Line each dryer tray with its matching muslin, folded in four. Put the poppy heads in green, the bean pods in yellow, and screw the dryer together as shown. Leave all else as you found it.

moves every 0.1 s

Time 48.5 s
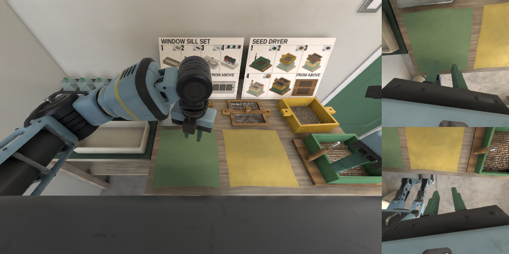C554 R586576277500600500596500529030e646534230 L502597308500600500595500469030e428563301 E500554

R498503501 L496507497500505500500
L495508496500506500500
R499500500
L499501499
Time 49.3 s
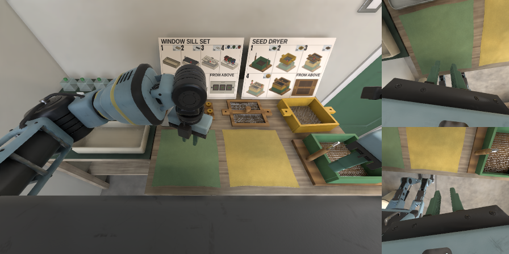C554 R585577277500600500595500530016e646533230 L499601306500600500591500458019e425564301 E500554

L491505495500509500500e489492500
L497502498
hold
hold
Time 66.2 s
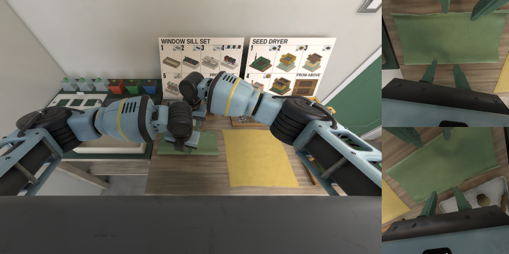C554 R500627338499600491402501521041e565566301 L494627313501600508598501479040e417571297 E500554

R492507497498482501500 L508508505502482499500
R495505498499489501500 L506505503501489499500
R498503499500495500500 L503502502500495499500
L501501501500498500500
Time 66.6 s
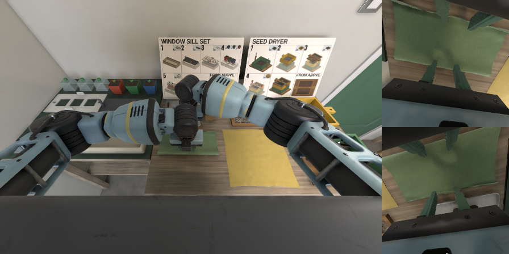C554 R498629338500599489400500501041e561567301 L497630314500599510600500498040e420573296 E500554

hold
hold
hold
R500501500 L500501500
R499508499 L500507499
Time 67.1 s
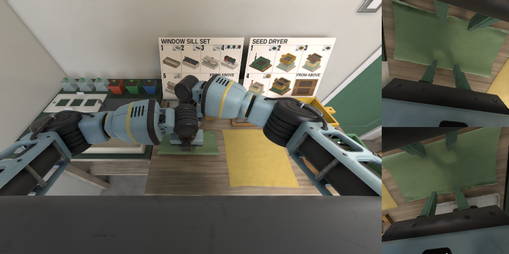C554 R498630338500599489400500501041e561567301 L497630315500599510600500498040e421573296 E500554

R499515497 L500513497
R500517497 L501515497
R500514498 L501513498
R500510498 L500509499
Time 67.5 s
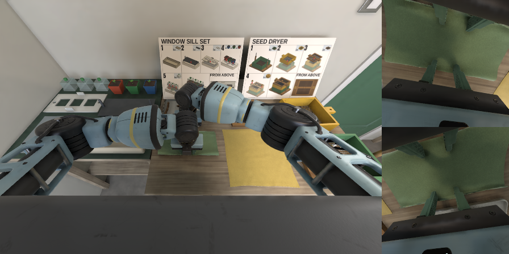C554 R497636336500599489400500501041e561570300 L497636313500599510600500498040e421576295 E500554

R500506499 L500506500
hold
R500505499
R500504499 L500503500
R500504499499499500490 L500503500500500500490
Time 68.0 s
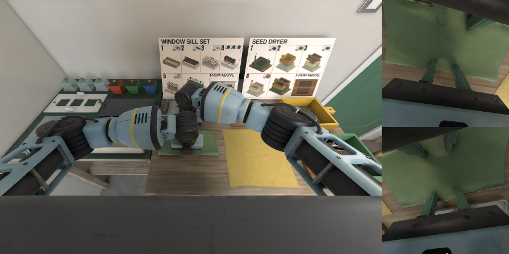C554 R497636337500599490400500502041e561571300 L497636314500599510600500498040e421577295 E500554

R500503499499500500490 L500503500500500500490
R501503500499500500490 L499503500500500500490
R501503500500500500490 L499503500500500500490
R501503500500500500490 L499503500500500500490
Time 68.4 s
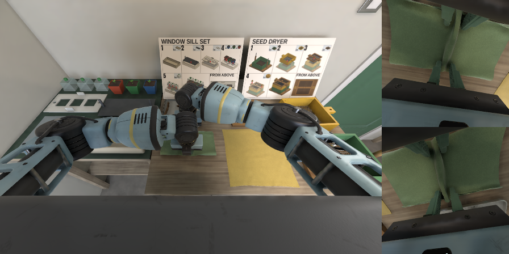C554 R497636336500599490400500501021e561571300 L497636314500599511600500498020e421577295 E500554

R500503500499500500490 L500503500500500500490
R500503500499500500490 L500503500500500500492
R500503500500500500494 L500503500500500500495
R501504500500500500495
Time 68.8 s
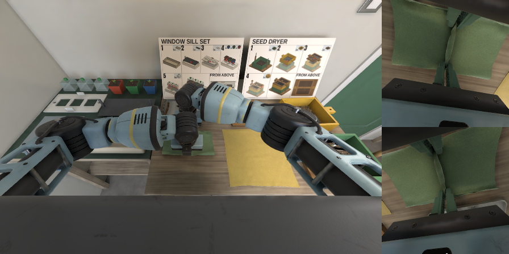C554 R497636336500599490400500501004e561571300 L497636314500599511600500498006e421577295 E500554

hold
R501503500
L499504500
hold
R501504500 L499503500
hold
hold
hold
R501503500 L499504500
hold
hold
R501504500
L499503500
hold
hold
R501503500 L499504500
hold
hold
R501504500
L499503500
hold
hold
L500504500
hold
R501503500
hold
R501504501 L499503500
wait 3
L499504500
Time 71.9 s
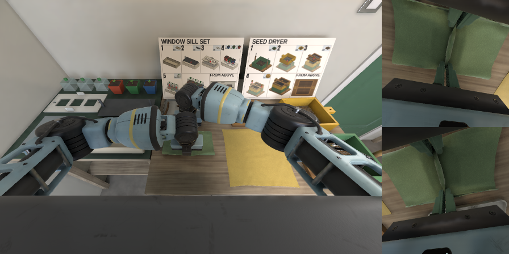C554 R497636336500599490400500501004e561571300 L497636314501599511600500498006e421577295 E500554

R501503500
hold
R501504501
hold
R501504500
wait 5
L499503500
hold
hold
R501488500 L499487501
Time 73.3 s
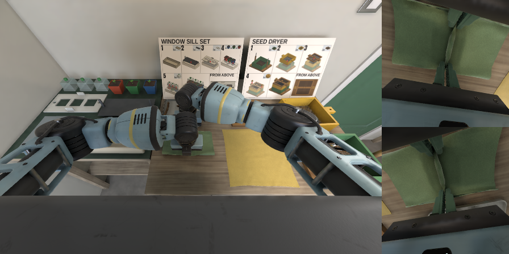C554 R497636336500599490400500501004e561571300 L497636314501599511600500498006e421577295 E500554

R501472500 L499471501
R500461501 L500460501
R502460500 L500460499
R505459502 L504460501e505479508
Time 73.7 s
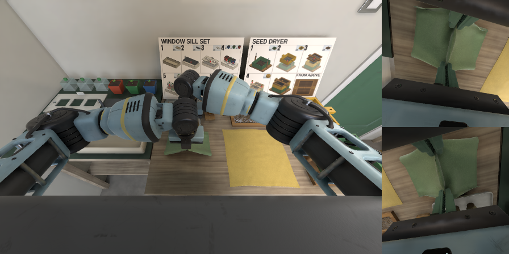C554 R498621336500599490400500501004e563565301 L497621314500599511600500498004e420571297 E500554

R509461504500502500500 L508463504499501500500e509478509
R514470504500509500500 L508471505499509500500
R519480504499518500500 L505480505500518500500
R522484503499523500500 L505483506500522500500
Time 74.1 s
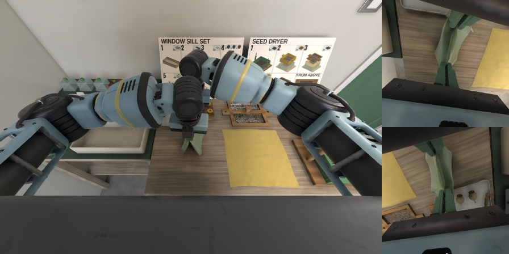C554 R503608338498599490401500515004e569559302 L500608315502599510599500485004e422563300 E500554

R525486503500524500500e525493499 L507486508500524500500
R527487503500524499500 L510487509500524500500
R528488503500524500500 L511488510500524500500
R528488503500524500500 L512488511500524500500
